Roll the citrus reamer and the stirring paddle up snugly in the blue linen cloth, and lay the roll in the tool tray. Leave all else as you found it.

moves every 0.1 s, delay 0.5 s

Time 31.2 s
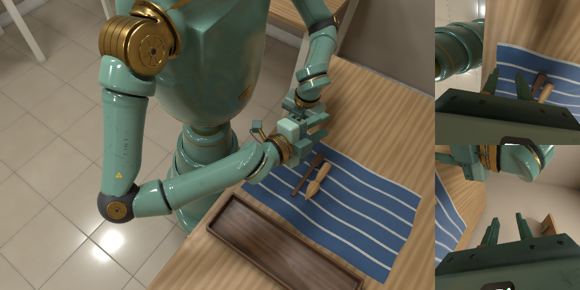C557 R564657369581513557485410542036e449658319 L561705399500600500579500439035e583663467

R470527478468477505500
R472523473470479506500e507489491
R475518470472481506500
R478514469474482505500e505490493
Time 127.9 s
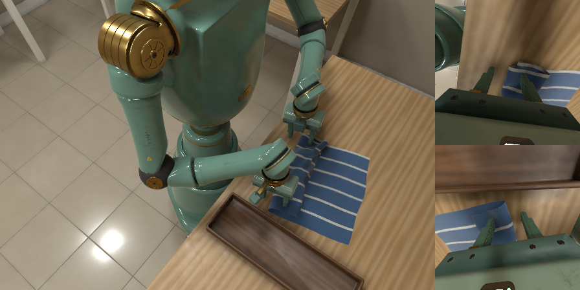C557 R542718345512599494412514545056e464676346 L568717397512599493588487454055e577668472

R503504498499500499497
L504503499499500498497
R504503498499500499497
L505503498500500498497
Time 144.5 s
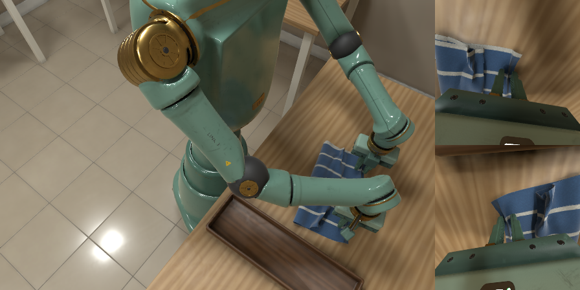C557 R588719325500600500411500545011e516656332 L610718370500600499588500453011e593658441

R497502501 L497503502
R497502501 L497503503
R497502501 L497502503501500500497
hold
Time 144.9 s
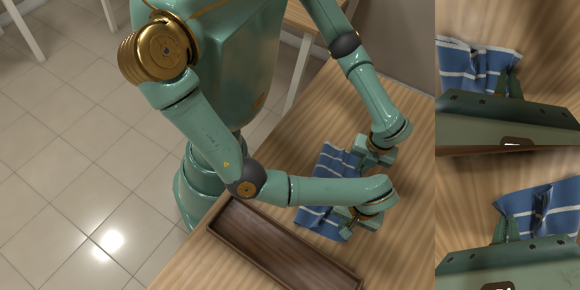C557 R588719326501600500411501545002e515656331 L609718371500600500588500453002e593659441

hold
L499502501500500501504
hold
hold
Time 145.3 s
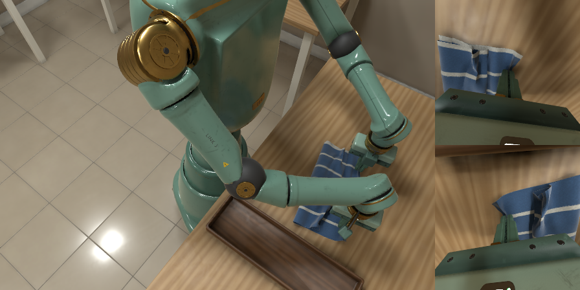C557 R587719326500600500411500545002e515657331 L609718371500600499589500453002e593659442

hold
hold
R498501500
R498500500 L499500501
R498498500 L499498501
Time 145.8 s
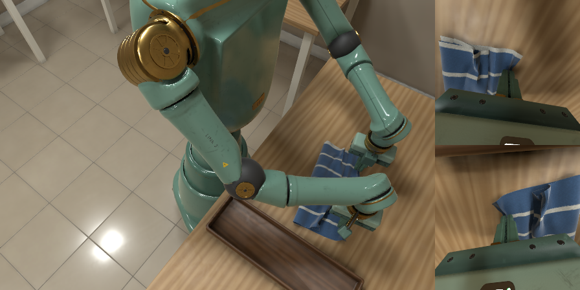C557 R587719326500600500411500545002e515657331 L609718371499600499589500453002e593659442

R498495500 L499495501500500499500
R498491501500501499500 L498492501
R497489501 L497490502
R497487502500500499500 L497487502500500499500
R496486502 L497486502
R494486503499500499500 L495486503500500499500
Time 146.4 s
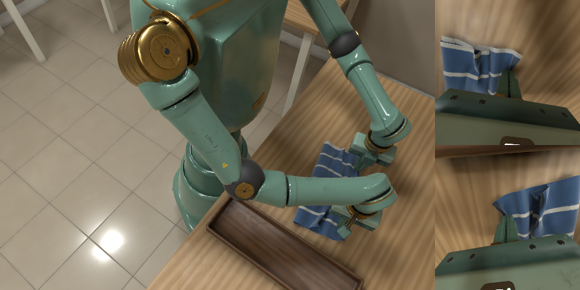C557 R586718326500600500411500545002e514657331 L608718371499600500589500453002e593659442

R493486504499500499500 L493486503499500499500
R492487505499500499500 L493487504499500498500
R491488505499500499500 L492487504
R489489505499500498500 L491488505500500499500
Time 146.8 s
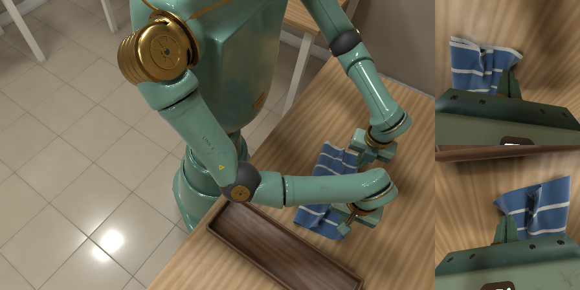C557 R585713327501600500411501545002e512658330 L607713372501600499588499453002e594659444

R489490505 L490489505499500498500
R488491507500500499500 L489491506499500498500e498503506
R488492506499500498500 L488492506499500498500
R488493506499500498500 L487493506499500498500
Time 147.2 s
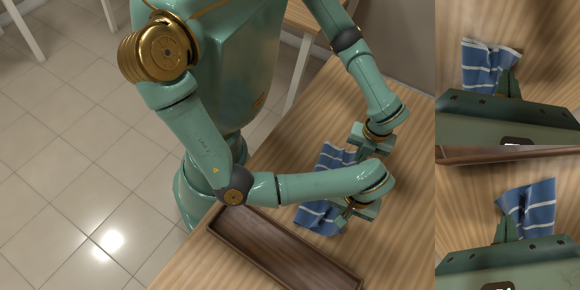C557 R582708328503600498411504546002e509660329 L605708373503600498588496454002e595658446

R487494506499500498500 L486494507499500498500
R487496507499500498500 L487496507499500498500
R486498507499500498500 L487498507499500498500
R486500508499500498500 L487500507499500498500
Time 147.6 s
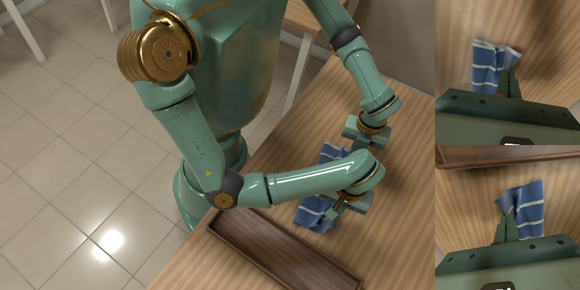C557 R578703331506600497411507546002e504662328 L601703375506600496588493454002e596659449

R486501508499500498500e485508503 L486501507499500497500
R486503507499500498500 L486502507499500497500
R487504506499500497500 L487504507499500498500
R487505506499500497500 L488505506499500498500
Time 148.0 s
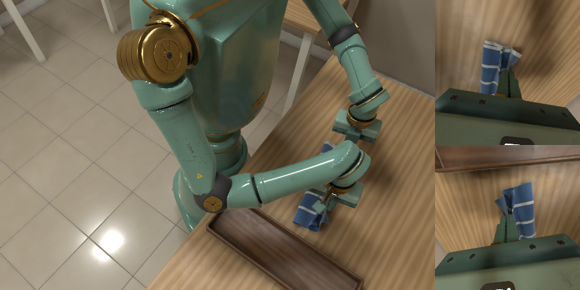C557 R572701333510599495412511545002e498664327 L595701378509599494588489454002e595660452

R487506506498500498500 L487506506499500497500
R488507506498500498500 L488507506499500497500
R488508506499500498500 L488508506499500498500
R489508506499500497500 L489508506499500498500
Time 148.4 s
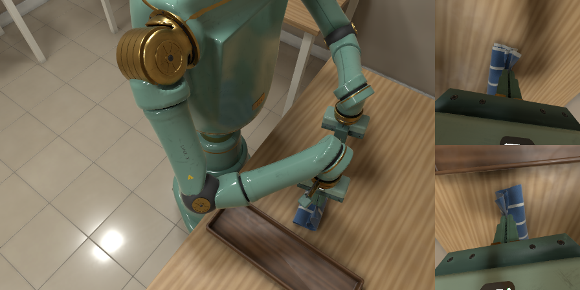C557 R566702336513599494412515545002e492667328 L589702381513599493587485454002e594661455

R490508505499500497500 L490508506499500497500
R491508504499500498500 L492508505498500497500
R493507504499500498500 L493507504498500497500
R494506503499500498500 L494506503
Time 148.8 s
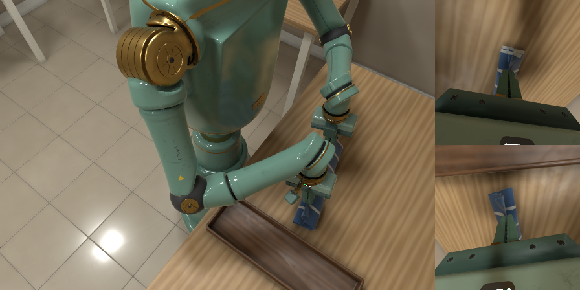C557 R561705339517598491413519545002e485669328 L584705384517598491587481454002e591664458

R495504502499500498500 L495504502
R496503502 L497503501500500499500
R498502501499500499500 L498501501
hold
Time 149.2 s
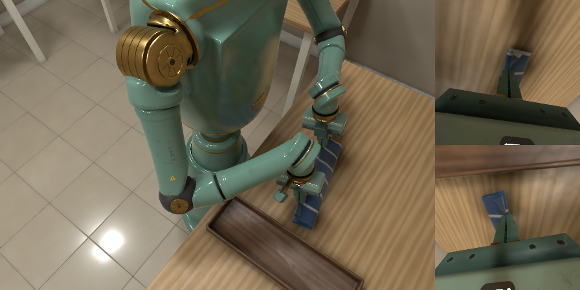C557 R557708341521597490413523545002e478671329 L580708386520597489586477455002e589666461

hold
hold
R498502501499500498500 L498502501499500498500
R496504503498500497500 L496505502498500496500
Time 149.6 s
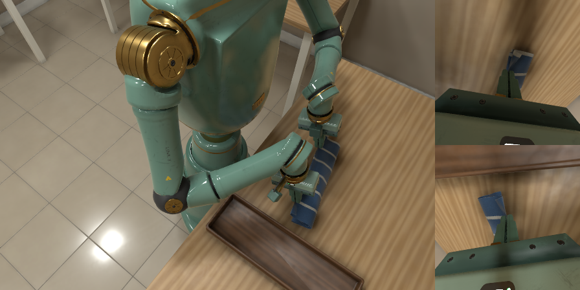C557 R555710342523597489414525544002e475671329 L579710386522597488586475455002e587667462

R495506503498500496500 L496506503497500496500
R497506502498500496500 L497506502497500496500
R498505501498500496500 L497506501498500497500
R498505500 L498505501499500497500
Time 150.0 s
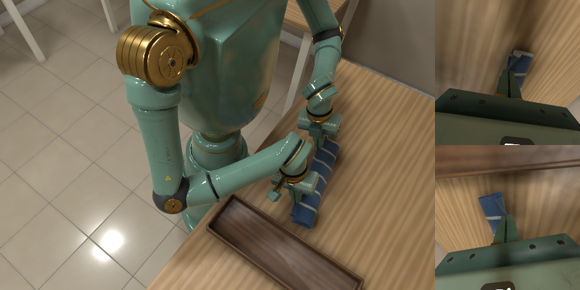C557 R556710342523596488414526544002e474671329 L579710387523597488585475455002e587667462

R499503500
R500501500500500499500 L500501500
L500500500
hold
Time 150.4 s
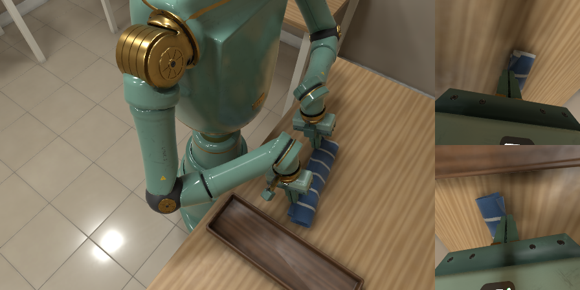C557 R554713343529595485416532543002e471671329 L577713387528595485584468456002e586668464

hold
hold
R497500501500500500512 L498501502500500500514
R494501503500500500514 L495502503
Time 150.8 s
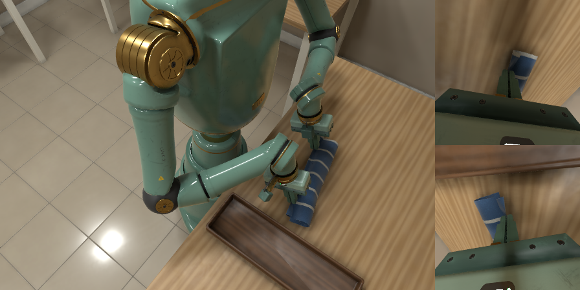C557 R554714343531594485416534543002e469671329 L577714388530594484583466456002e585668464

R492502504 L492502504
R492502504 L491501504
R491500505501500502500 L491500505501500502500
R490498505501500503500 L491499505502500503500
R493497503501500503500 L493497503501500503505
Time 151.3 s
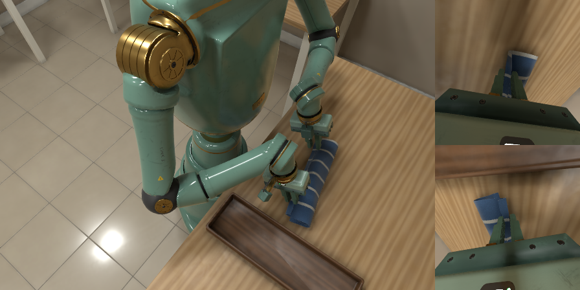C557 R553714343531594485416534543016e468671329 L576714388530594484583466456016e585668464

R497496502501500502505 L496495502501500502500
R499492502501500502500 L499493502501499502497
R500488502501500502497 L499490503501500502500
R501485503501500503500 L500486505502500503500
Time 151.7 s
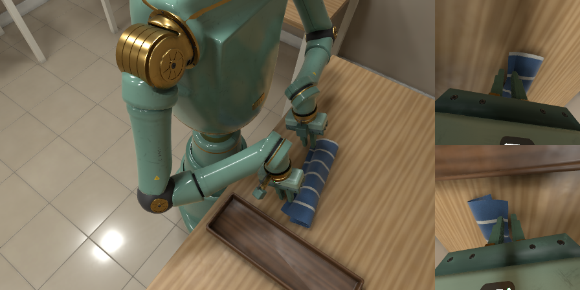C557 R549714345529595486416533543016e466671329 L573714390528595485584468456016e583669465

R503483504502500504500 L502483508502500504500
R506482505502500505500 L504481510502500504500
R509483506502500505509e523504511 L507481512503500504513
R512485506502500505500 L510481514503500504500
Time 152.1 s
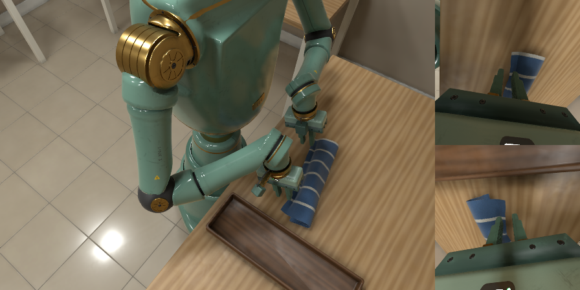C557 R548712346526596487415529544020e466671330 L571712391525596486585471456018e582670465

R514487507503500505516 L513481516503500505515
R516489507503500505500 L515482517503500505500e515488512
R517490508502500504509e529494499 L517483519503500505513
R518492508502500504500e531489490 L517485520502500504500
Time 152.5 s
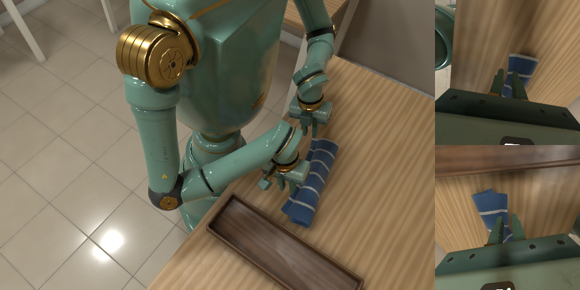C557 R550705348521597489413523544018e471672332 L572705394520597489586477455018e583669467

R519494508502500505509e531486486 L518486520502500504513
R520495508503500505500e531484488 L519488520503499505500
R520496508503500504508e529483490 L519490521503499505513
R518498507502500504500e526484491 L519492521503500504500
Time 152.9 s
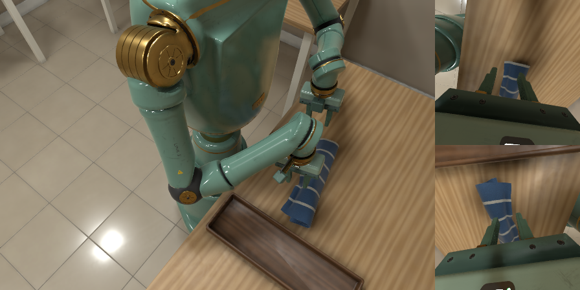C557 R556700350514599494412515545045e483673336 L578697401513599493587485454057e589665471

R516500507502500504509e523485494 L517494519502500504514
R514501505502500503500 L514496516502500504500
R511500504502500502509 L511498513502500503513
R506500503502500501500 L507499508
